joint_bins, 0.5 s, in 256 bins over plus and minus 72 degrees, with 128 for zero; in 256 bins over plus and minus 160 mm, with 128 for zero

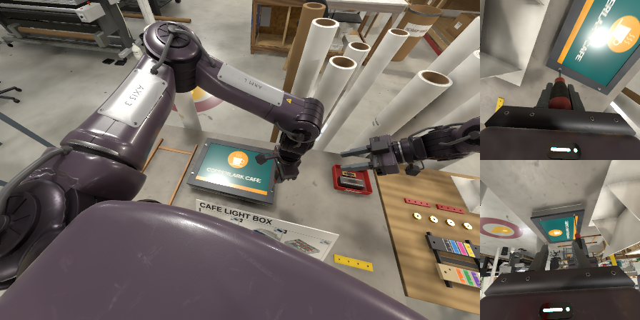R joints 87 59 -92 88 -63 38 33, 517 -186 1176, -6 71 -71, -100 -8 1, 47. L joints 100 11 -111 99 -70 7 118, 425 -1 1096, 0 0 -100, 86 51 0, 29. Torso joints 929. Base. Head 23 57. Camera 122 25 1627, 49 21 -84, 39 -92 0

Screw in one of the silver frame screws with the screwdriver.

128 128 128 128 128 128 128 108 129 128 128 128 128 128 173 1 127 128 128 128 128 128
